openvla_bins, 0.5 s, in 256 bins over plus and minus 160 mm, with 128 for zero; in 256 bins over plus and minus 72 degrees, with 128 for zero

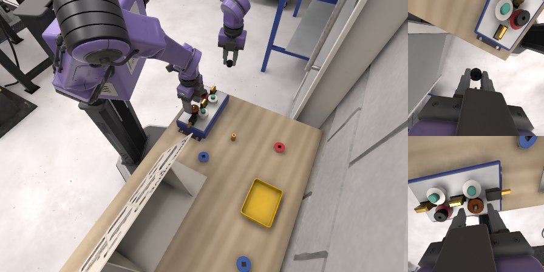R -45 -119 821, 2 52 86, -48 75 -44, 51. L 103 -300 860, 2 52 86, -97 -19 14, 26. Base. Camera 1549, -2 -52 -85

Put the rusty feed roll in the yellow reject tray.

128 132 135 128 128 128 138 128 128 128 128 128 128 0 128 128 128
